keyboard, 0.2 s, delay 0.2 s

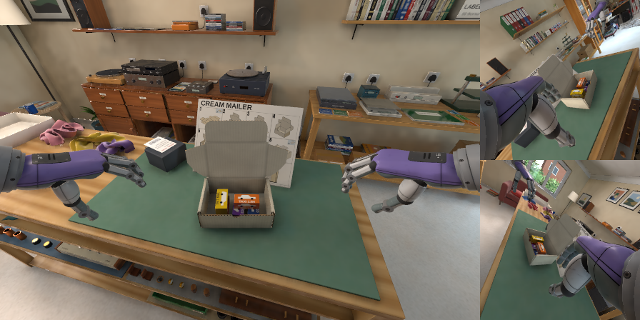R 245 281 241, -18 97 17, -72 -25 64, 46, tips 15 16 125, 21 78 126, 5 77 126, -13 78 122. L -246 281 240, 18 97 17, -71 25 -65, 84, tips 15 3 124, 21 -96 125, 4 -96 125, -12 -96 122. Base. Head 0 38. Camera 1335, 0 62 79, 100 0 0

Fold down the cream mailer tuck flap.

R> r3 L> r3 k1
